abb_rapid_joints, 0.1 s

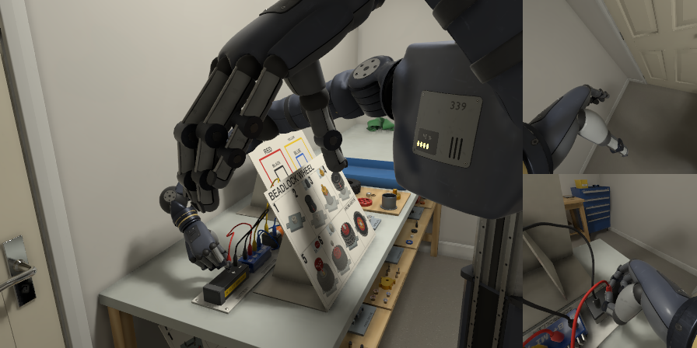R joints 51 62 -84 62 -44 83 103, 379 -383 61, -56 23 -80, 34 94 3, 1, tips 18 34 106, 19 56 109, 6 45 62, -10 43 56, -22 42 51. L joints 81 34 -33 96 53 -115 35, 575 236 503, 0 0 -100, -100 0 0, 96, tips 15 12 123, 21 -106 124, 4 -106 125, -13 -107 122, -28 -104 102. Torso joints 831. Camera 718 513 600, -42 -86 -31, -89 45 -4
T_ROB_R: MoveAbsJ [51.2,62.2,-83.7,62.0,-43.7,82.5,103.2], vmax, fine, tool0;
T_ROB_R: g_MoveTo 1.4;
T_ROB_R: Set_thumb [17.5,34.2,106.5];
T_ROB_R: Set_index [18.9,56.5,108.8];
T_ROB_R: Set_middle [6.3,44.9,62.4];
T_ROB_R: Set_ring [-9.9,43.0,55.7];
T_ROB_R: Set_little [-21.7,41.8,50.9];
T_ROB_L: MoveAbsJ [81.2,34.1,-33.4,96.5,52.7,-115.2,34.8], vmax, fine, tool0;
T_ROB_L: g_MoveTo 96.0;
T_ROB_L: Set_thumb [15.1,12.0,123.1];
T_ROB_L: Set_index [21.1,-105.7,124.2];
T_ROB_L: Set_middle [4.0,-106.2,125.3];
T_ROB_L: Set_ring [-12.5,-106.9,121.5];
T_ROB_L: Set_little [-28.1,-104.4,102.2];
Set_torso [830.5];

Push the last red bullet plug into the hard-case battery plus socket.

T_ROB_R: MoveAbsJ [50.8,61.5,-83.7,60.9,-43.6,82.5,102.5], vmax, fine, tool0;
T_ROB_R: g_MoveTo 0.0;
T_ROB_R: Set_thumb [18.3,41.7,103.3];
T_ROB_R: Set_index [20.3,48.0,103.6];
T_ROB_R: Set_middle [6.3,44.2,62.9];
T_ROB_R: Set_ring [-10.3,42.6,55.7];
T_ROB_R: Set_little [-21.0,40.9,51.6];
